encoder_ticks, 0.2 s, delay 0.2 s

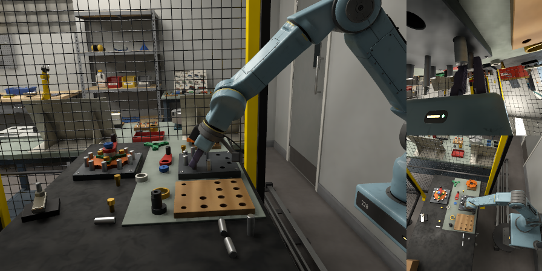R joints -6 36 -11 99 -10 19 16, 676 -45 39, 48 -15 -87, 30 95 0, 13. Torso joints 588. Base. Camera 685 692 318, -5 -96 -27, -100 6 -3
1978,2456,1918,3175,1938,2268,2225,13,588,0,0,2048

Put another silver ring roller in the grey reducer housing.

1976,2457,1917,3174,1938,2269,2226,28,588,0,0,2048
